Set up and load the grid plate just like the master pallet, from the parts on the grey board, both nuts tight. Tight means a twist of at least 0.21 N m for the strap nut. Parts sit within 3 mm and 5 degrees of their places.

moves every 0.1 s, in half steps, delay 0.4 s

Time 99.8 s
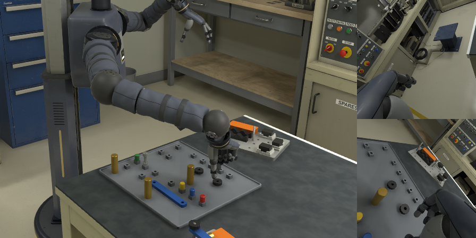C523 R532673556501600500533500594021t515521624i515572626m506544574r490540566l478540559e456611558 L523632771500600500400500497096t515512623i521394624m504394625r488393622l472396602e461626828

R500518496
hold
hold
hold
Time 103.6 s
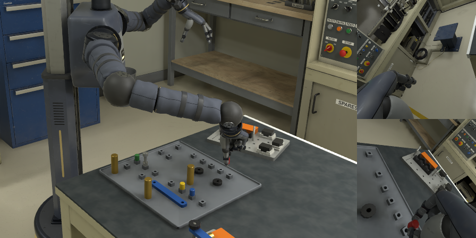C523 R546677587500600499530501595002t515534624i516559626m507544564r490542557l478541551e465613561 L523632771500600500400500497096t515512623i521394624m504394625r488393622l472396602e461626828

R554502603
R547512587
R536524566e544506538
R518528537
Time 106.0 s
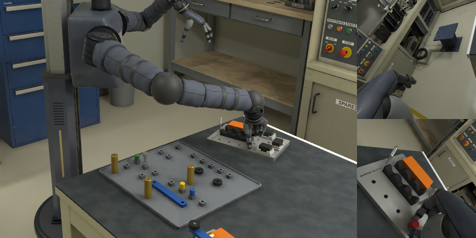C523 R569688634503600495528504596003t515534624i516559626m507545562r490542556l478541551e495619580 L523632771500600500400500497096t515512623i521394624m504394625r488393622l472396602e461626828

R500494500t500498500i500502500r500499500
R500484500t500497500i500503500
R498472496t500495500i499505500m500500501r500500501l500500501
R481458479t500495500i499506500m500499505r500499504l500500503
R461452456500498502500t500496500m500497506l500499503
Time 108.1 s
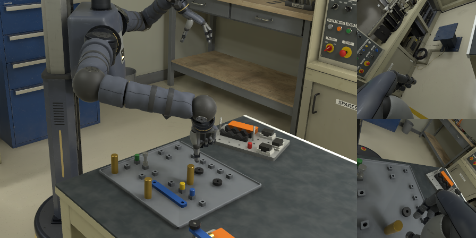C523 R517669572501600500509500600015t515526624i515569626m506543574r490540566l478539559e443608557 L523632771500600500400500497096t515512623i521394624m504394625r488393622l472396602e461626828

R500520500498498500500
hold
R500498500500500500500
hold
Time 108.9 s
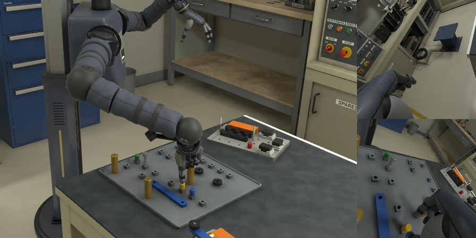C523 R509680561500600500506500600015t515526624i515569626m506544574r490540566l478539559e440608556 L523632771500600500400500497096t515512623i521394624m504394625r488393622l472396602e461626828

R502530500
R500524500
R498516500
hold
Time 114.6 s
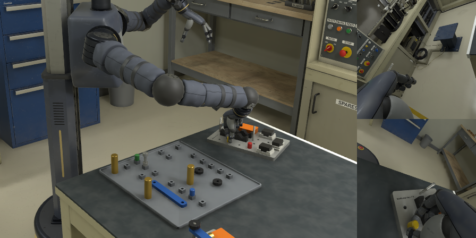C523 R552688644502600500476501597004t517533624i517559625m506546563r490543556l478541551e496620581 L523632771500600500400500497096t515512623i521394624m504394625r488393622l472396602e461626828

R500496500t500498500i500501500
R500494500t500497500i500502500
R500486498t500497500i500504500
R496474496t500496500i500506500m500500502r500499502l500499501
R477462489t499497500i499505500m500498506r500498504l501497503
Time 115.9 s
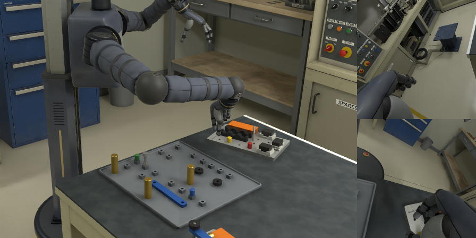C523 R537677636503600500476501597015t516527624i515568625m506545570r490540563l478539556e482615569 L523632771500600500400500497096t515512623i521394624m504394625r488393622l472396602e461626828

R393488448m500499501
R393488448500502502500
R393490448m500499501
R395494450500502504500e371482517
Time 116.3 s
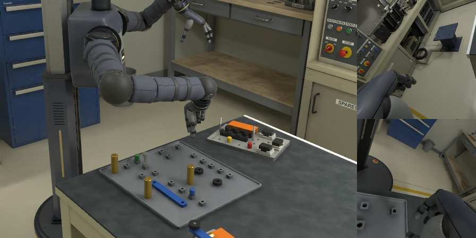C523 R513674625502600500478501598015t515526624i515568625m506545572r490540566l478539559e457611559 L523632771500600500400500497096t515512623i521394624m504394625r488393622l472396602e461626828

R403502453e385486527
R426520462
R448536473
R473538486
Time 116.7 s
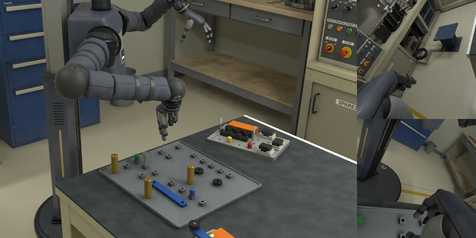C523 R489671613501600500480501598015t515526624i515568625m506544574r490540566l479539559e428607557 L523632771500600500400500497096t515512623i521394624m504394625r488393622l472396602e461626828

R492532494
R500518498500500500500
hold
hold
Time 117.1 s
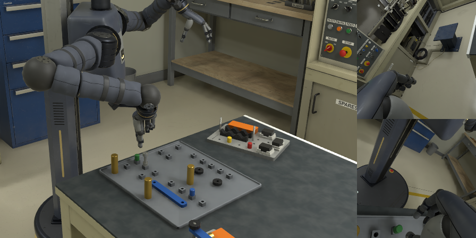C523 R472675604500600500480500598015t515526624i515568625m506543574r490540566l479539559e409604562 L523632771500600500400500497096t515512623i521394624m504394625r488393622l472396602e461626828

R502510502
R502520502
R502528500
R502530498
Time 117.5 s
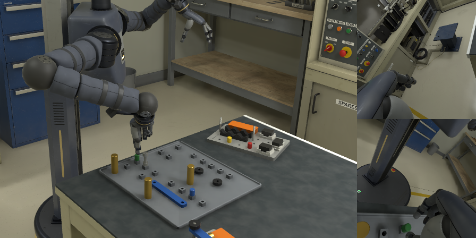C523 R471680604500600500480500598015t515526624i515568625m506543574r490540566l479539559e410603562 L523632771500600500400500497096t515512623i521394624m504394625r488393622l472396602e461626828

R500524500
R498516500
R498508500
hold
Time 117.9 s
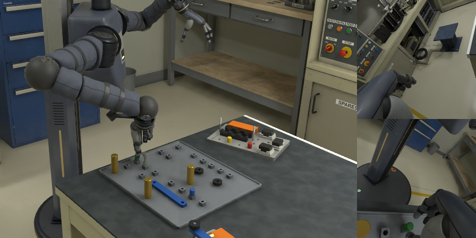C523 R472684604500600500480500598015t515526624i515568625m506543574r490540566l479539559e412603561 L523632771500600500400500497096t515512623i521394624m504394625r488393622l472396602e461626828

hold
Rt500503500i500496500
Rt500504500i500495500
Ri500495500
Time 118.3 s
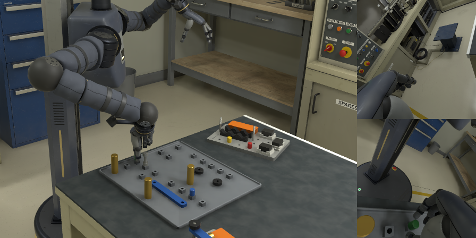C523 R472688604500600500480500598015t515526624i515568625m506543574r490540566l479539559e414604560 L523632771500600500400500497096t515512623i521394624m504394625r488393622l472396602e461626828

Rt500503500i500495500
Rt500503500i500495500
Ri501495500
Rt500503500i501494500
Rt500502500i501496499
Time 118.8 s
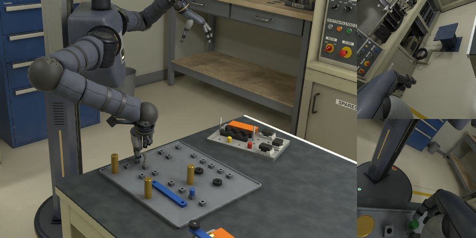C523 R472688604500600500480500598009t515529624i515563625m506543574r490540566l479539559e414604560 L523632771500600500400500497096t515512623i521394624m504394625r488393622l472396602e461626828

Rt500508497i501490496m500500498r500500498l500500499
Rt501515495i502485493m500500497r500500497l500500497
R500498500t502516495i503484494m500500497r500500497l501500497
R500482500t502516495i503484494m500500497r500500497l501501497
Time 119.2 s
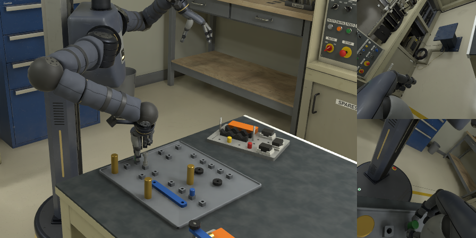C523 R472687604500600500480500598005t515531624i516559626m506543574r490540566l479539559e414604560 L523632771500600500400500497096t515512623i521394624m504394625r488393622l472396602e461626828

R504464500m500500497r500500497
R516444505500504500500m500500497r500500497l500501498e488508505
R535432512500508500500m500500497r500500497l500500498
R569442522500514500500
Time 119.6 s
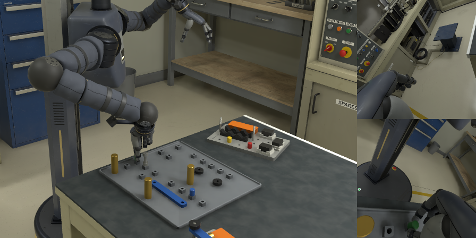C523 R472687604500600500480500598003t515532624i516558625m507544571r490540564l479539557e414604560 L523632771500600500400500497096t515512623i521394624m504394625r488393622l472396602e461626828

R600462534500520502500m500500497r500501497l500501498
R616484539500526502500
R621498541500530500500t503516495m500500497r500501498
R621504541500538498500
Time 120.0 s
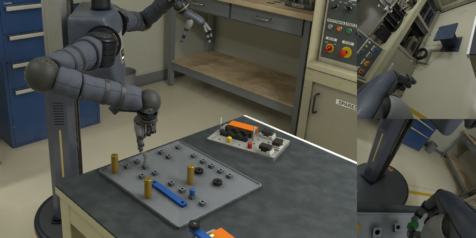C523 R476676605501600500483500599003t515532624i517558625m507544567r490540560l479540554e412605561 L523632771500600500400500497096t515512623i521394624m504394625r488393622l472396602e461626828

R620506539500546498500m500501498r500501499l500501499
R618506539500552498500
R618508539500556498500
R618506539500558496500r499501499
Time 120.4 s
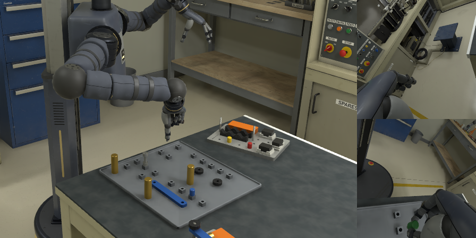C523 R500671613499600499502501600003t515532624i517558625m507544564r490541557l478541552e434607557 L523632771500600500400500497096t515512623i521394624m504394625r488393622l472396602e461626828

R618506539500560496500e587504521
R618506539500560498500e594502531
R620506539500558498500e596502539
R620508539500554498500e599502548
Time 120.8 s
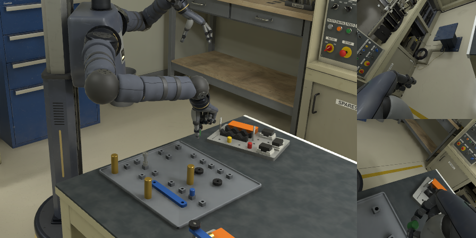C523 R526672623499600500539501592004t516532624i517558625m507545562r490542557l478542551e454611558 L523632771500600500400500497096t515512623i521394624m504394625r488393622l472396602e461626828

R620506537498550496500
R620506537498542496500
R620508539498536498500
R618510537498530498500
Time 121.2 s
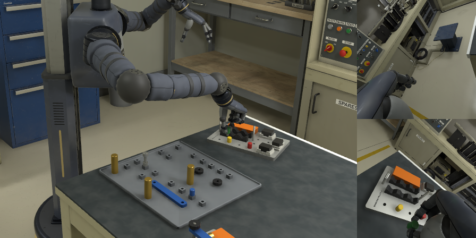C523 R552673632499600500575501566004t516532624i517558625m507545562r489543556l478542551e475612565 L523632771500600500400500497096t515512623i521394624m504394625r488393622l472396602e461626828

R612512536498524498500e579508592
R594520529498516498500e563510585
R573528520500512496500e542518568
R543536510
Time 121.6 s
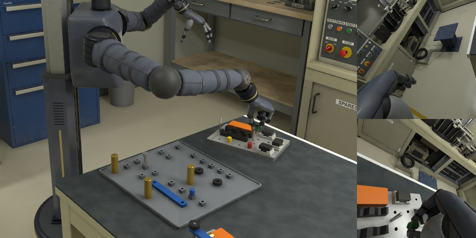C523 R579675641499600500592501538004t516532624i517558625m507545562r489543556l478542551e496614580 L523632771500600500400500497096t515512623i521394624m504394625r488393622l472396602e461626828

R518532501498502498500
R504520498
R500508498
R500502498
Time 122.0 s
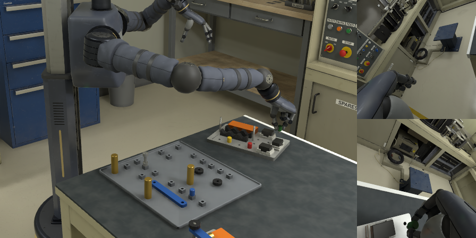C523 R600679649499600501597501525004t516532624i517558625m507545562r489543556l478542551e510617599 L523632771500600500400500497096t515512623i521394624m504394625r488393622l472396602e461626828

hold
hold
R500504498
R500508498498502500500
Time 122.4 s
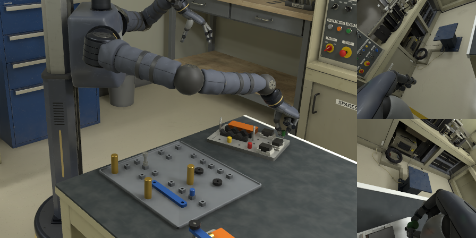C523 R602683649500600500597500524004t516532624i517558625m507545562r489543556l478542551e511619602 L523632771500600500400500497096t515512623i521394624m504394625r488393622l472396602e461626828

R500512498t504516494i502485494
R500512498498500500500
R500510498
R500510500
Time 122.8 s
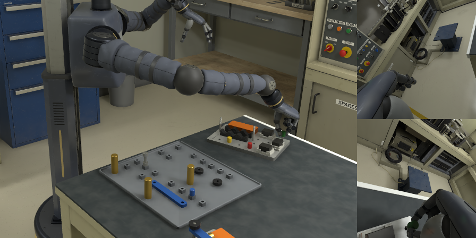C523 R602684649500600500597500524004t516532624i517558625m507545562r489543556l478542551e511619602 L523632771500600500400500497096t515512623i521394624m504394625r488393622l472396602e461626828

R498510502t501515495
R498510502
R500510500
hold
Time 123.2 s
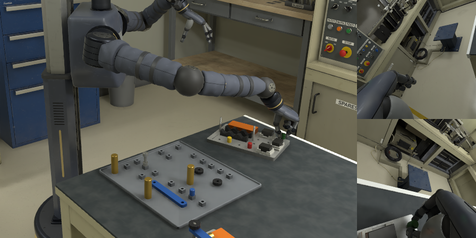C523 R602686648500600499597501523003t518533623i516558625m507545562r489543556l478542551e512620603 L523632771500600500400500497096t515512623i521394624m504394625r488393622l472396602e461626828

hold
Rt501514496
R500498500t500507498i501493498
R500496500t500500499i500501500
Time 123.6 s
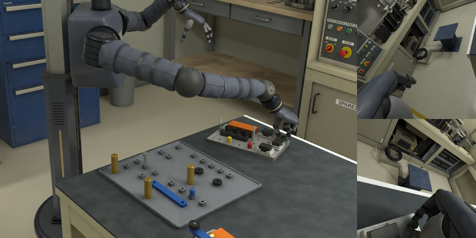C523 R602689649500600499597501524003t517533623i516558625m507545562r489543556l478542551e512622603 L523632771500600500400500497096t515512623i521394624m504394625r488393622l472396602e461626828

Rt500499500i500502500
R500494500t500497500i500502500
R500484500t500496500i499503500
R496472498t499491501i499510500m500499503r500499502l500499502
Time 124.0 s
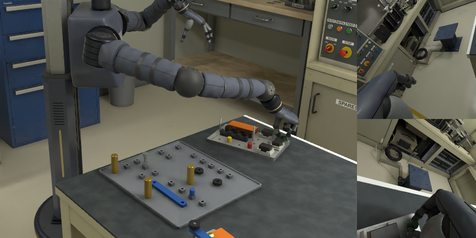C523 R602688649500600499597501524004t517532624i516559625m507545562r489543556l478542551e512622603 L523632771500600500400500497096t515512623i521394624m504394625r488393622l472396602e461626828

R477462485496500500500t499493501m500499504r500499504
R454456469492502500500i500507500m500497506r501497505l501498506
R431466450488504499500t499499500m500499507r500499506l501499503e460464430
R410480437482506499500m500500506l501498503
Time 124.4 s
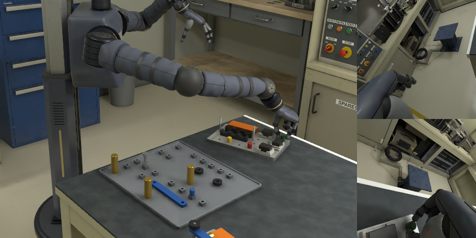C523 R602686649500600499597500524010t517528623i516562626m507545563r489543556l478542551e512621603 L523632771500600500400500497096t515512623i521394624m504394625r488393622l472396602e461626828

R402488434476506499500m499501505r500501503l501499503
R400492436468508500500r500500502
R400494436460510498500r500500502
R402494436454512499500l500500501e464484468
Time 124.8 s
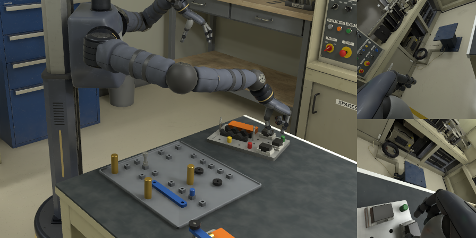C523 R590678640501600491598501521019t516523624i515571626m507542570r490540563l478540556e506614592 L523632771500600500400500497096t515512623i521394624m504394625r488393622l472396602e461626828

R402494438450514499500e475486479
R402496438448514499500e481494485
R402496438450514499500e481500485
R402496436452512497500e477504483
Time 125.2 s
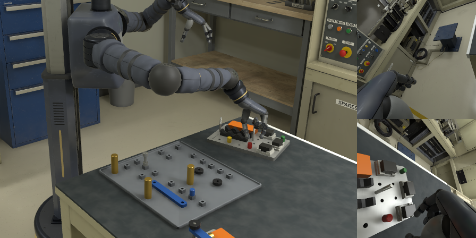C523 R569676624502594465599503514019t515523624i515572626m506543574r490540566l479539559e494611578 L523632771500600500400500497096t515512623i521394624m504394625r488393622l472396602e462627828

R400496434456512499500e471508480
R400496434462510500500e463506476
R404496433470508500500
R410500435478508499500
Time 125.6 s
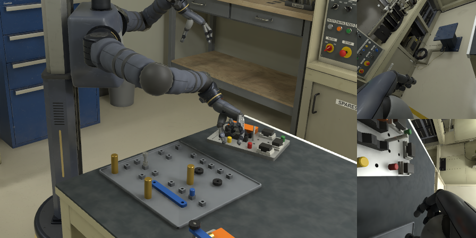C523 R547674609500575434600503503019t515523624i515572626m506543574r490540566l479539559e488609573 L523632771500600500400500497096t515512623i521394624m504394625r488393622l472396602e461626828

R426510440484506501500
R447518449488504501500
R472522462e457514486
R489520475
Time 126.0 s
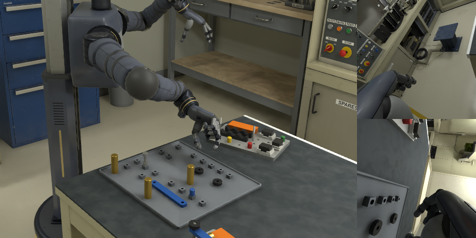C523 R526672593496556417600500496019t515523624i515572626m506543574r490540566l479539559e478610567 L523632771500600500400500497096t515512623i521394624m504394625r488393622l472396602e461626828

R495512488498500502500
R500504498
hold
hold
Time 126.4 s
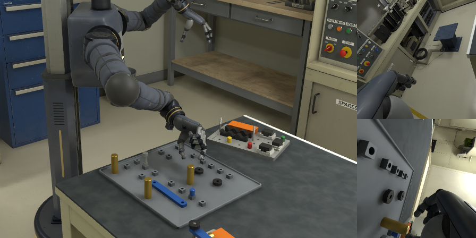C523 R516676582494551414600500493019t515523624i515572626m506543574r490540566l479539559e464613561 L523632771500600500400500497096t515512623i521394624m504394625r488393622l472396602e461626828

R501510488
R501520474
R498530470e476510493
R496534470
